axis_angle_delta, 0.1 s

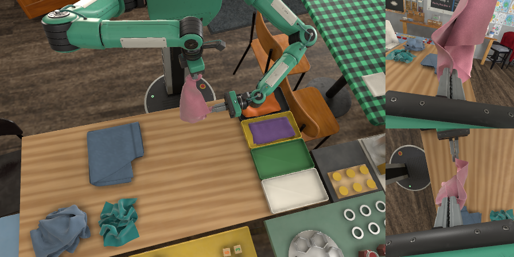R 498 -53 505, 0 9 -100, 100 3 0, 2. L 530 27 264, -2 -100 -9, -100 2 1, 2. Base. Camera 1039 -224 1293, -39 13 -91, 25 97 3

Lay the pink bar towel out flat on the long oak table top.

right position: 0.0 -1.6 -0.9; rotation: 0.86 0.14 -0.48 2.0; gripper: 0.3
left position: -0.3 1.5 1.3; rotation: 1.00 -0.07 0.02 8.0; gripper: 0.3
base: 0.0 0.0 0.0
